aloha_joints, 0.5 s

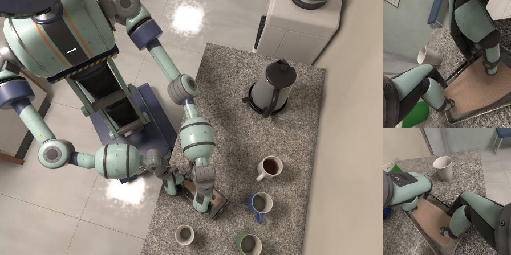R joints 71 0 -92 63 -136 58 -37, 658 137 31, 21 69 -69, 62 -64 -45, 15, tips 15 26 124, 15 68 126, 6 43 73, -10 40 66. L joints 61 12 -43 46 44 -62 -54, 758 176 35, 27 39 -88, -46 86 24, 15, tips 15 -26 124, 15 -68 125, 7 -43 72, -10 -40 66. Torso joints 459. Camera 775 108 1089, -29 14 -95, 49 87 -2
[1.071, 0.211, -0.758, 0.796, 0.769, -1.077, -0.941, 0.16, 0.015, -0.026, 0.124, 0.015, -0.068, 0.125, 0.007, -0.043, 0.072, -0.010, -0.040, 0.066, 1.239, 0.008, -1.599, 1.100, -2.381, 1.020, -0.648, 0.15, 0.015, 0.026, 0.124, 0.015, 0.068, 0.126, 0.006, 0.043, 0.073, -0.010, 0.040, 0.066, 0.459]

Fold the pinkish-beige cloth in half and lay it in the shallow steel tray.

[1.081, 0.204, -0.759, 0.793, 0.767, -1.084, -0.936, 0.15, 0.015, -0.026, 0.125, 0.015, -0.068, 0.125, 0.007, -0.043, 0.074, -0.010, -0.040, 0.066, 1.247, 0.022, -1.596, 1.118, -2.374, 1.027, -0.651, 0.15, 0.015, 0.026, 0.124, 0.015, 0.068, 0.126, 0.006, 0.044, 0.074, -0.010, 0.040, 0.066, 0.459]
